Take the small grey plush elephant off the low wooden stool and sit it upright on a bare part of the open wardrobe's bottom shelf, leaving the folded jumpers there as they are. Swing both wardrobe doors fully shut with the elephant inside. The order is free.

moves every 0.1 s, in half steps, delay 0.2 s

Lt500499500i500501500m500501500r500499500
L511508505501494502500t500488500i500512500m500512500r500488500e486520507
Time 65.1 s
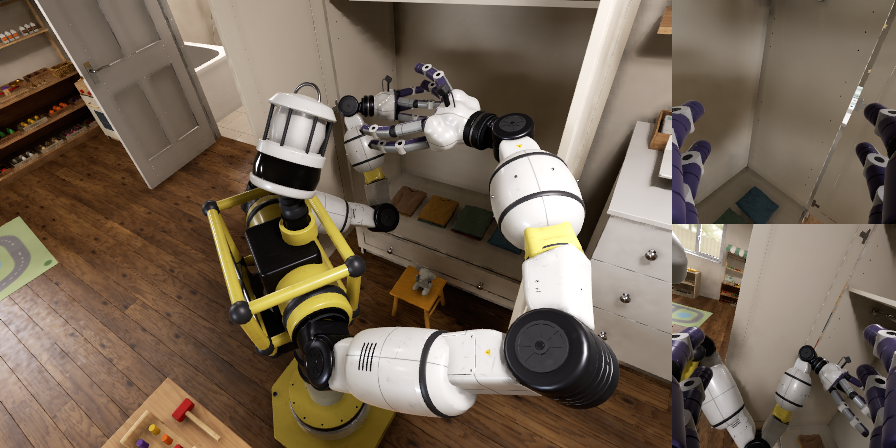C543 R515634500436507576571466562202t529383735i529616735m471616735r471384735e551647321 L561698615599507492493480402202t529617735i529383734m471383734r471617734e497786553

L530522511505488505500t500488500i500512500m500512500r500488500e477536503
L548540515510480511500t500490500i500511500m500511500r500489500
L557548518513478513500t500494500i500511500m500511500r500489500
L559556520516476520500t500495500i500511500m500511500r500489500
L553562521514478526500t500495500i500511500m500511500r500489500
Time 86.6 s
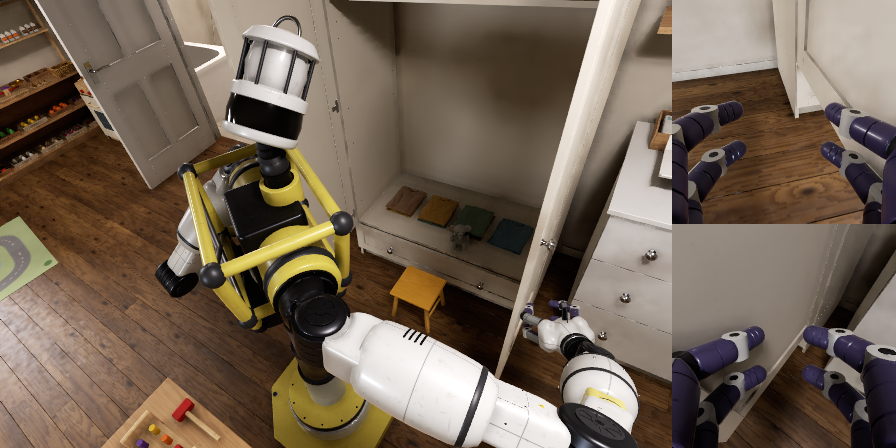C543 R626822446505556582600494499047t529464735i529537734m471537734r471463735e567700304 L393882617564540565569507428103t529564735i529436734m471435735r471565735e301767486

R450504537500506500500t500505500i500495500m500495500r500505500 L545492467498502500500t500495500i500505500m500505500r500495500
R442504544501508502500t500505500i500495500m500495500r500505500 L555496458496504499500t500495500i500505500m500505500r500495500
R437504551501508502500t500505500i500495500m500495500r500505500 L563498451494506501500t500495500i500505500m500505500r500495500
R432502560501506502500t500505500i500495500m500495500r500505500 L579498445491506502500t500495500i500505500m500505500r500495500
R429502567500506502500t500504500i500495500m500495500r500505500 L590496443491506502500t500495500i500505500m500505500r500494500
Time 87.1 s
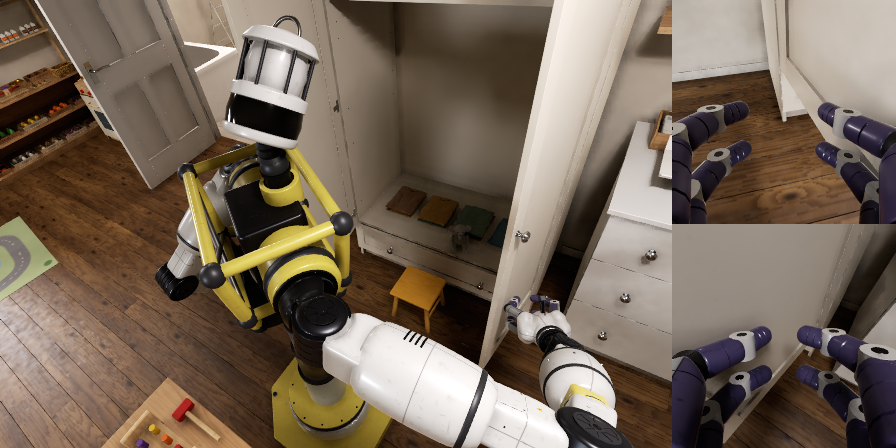C543 R615824456509556582600495493030t529474734i529529734m471529734r471471735e567703303 L405880608565541564568505427087t529555735i529443735m471443735r471557735e303767481

R432502572500506502500t500503501i500495500m500495500r500505500 L597496445491506504500t500495500i500505500m500505500r500494500
R436502571500506502500t500503501i500495500m500495500r500505500 L596498449488506505500t500495500i500505500m500505500r500494500
R442502573500506502500t500504501i500495500m500495500r500505500e510534535 L599496456488506505500t500495500i500505500m500505500r500494500
R445500575498504501500t500505500i500495500m500495500r500505500e513532542 L599496464488506505500t500495500i500505500m500506500r500494500
R451500575498502501500t500505500i500495500m500495500r500505500 L595496473490506506500t500496501i500505500m500506500r500494500
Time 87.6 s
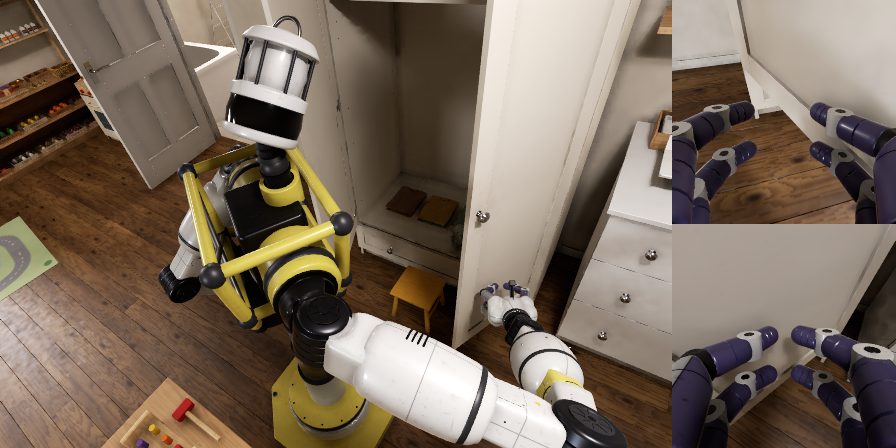C543 R599824471513557581599496487016t529481734i529522734m471522734r471478735e568708309 L426879596566548558566502424071t529546734i529449735m471449735r471550735e305768479

R457500578498502501500t500504500i500495500m500495500r500505500 L593496479492506506500t500495500i500505500m500506500r500494500e513534548
R462500581498502501500t500504500i500495500m500495500r500505500 L592498485492504506500t500495500i500505500m500506500r500494500e519538552
R464500584498502501500t500503501i500495500m500495500r500505500e515530567 L593498491493502504500t500494500i500505500m500506500r500494500
R470500583498502501500t500501501i500495500m500495500r500505500e512530569 L589498498493502504500t500495500i500505500m500506500r500494500
R473500586496500499500t500502499i500495498m500496498r500504498 L588496502493504504500t500495500i500505500m500506500r500494500
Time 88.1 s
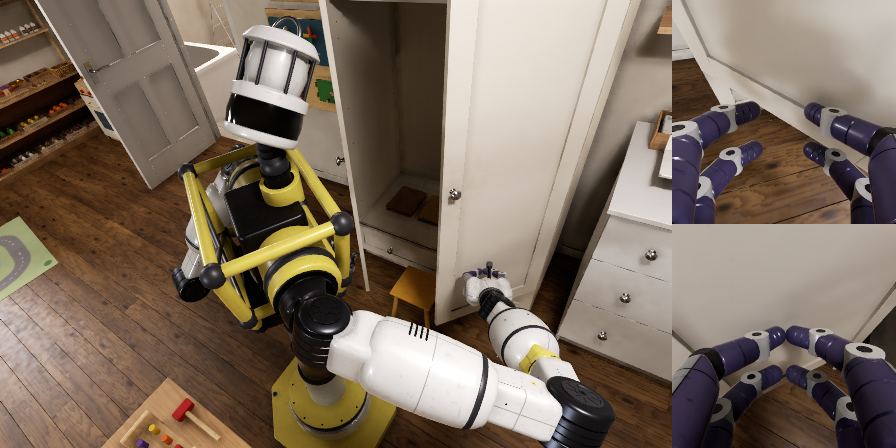C543 R587825493514559579599498484000t529491734i529514735m471514735r471486735e573715323 L454879588564556553564500423054t529537735i529458735m471459735r471540735e311777486

R481498588496500499500t500512494i500481491m500483492r500518492 L586498508t500495500i500505500m500506500r500494500
R485498591t500522489i500467483m500468484r500532484 L590500511495502503500t500495500i500505500m500506500r500494500
R490498584498500500500t500529484i500457475m500459476r500541476e513504585 L587498516495502503500t500496500i500505500m500506500r500494500e552548551
R495500581i500457475e511498585 L581498521t500496500i500505500m500506500r500494500e550546557
R500498578499500498500 L575500524498502501500t500496500i500505500m500506500r500494500e551540555
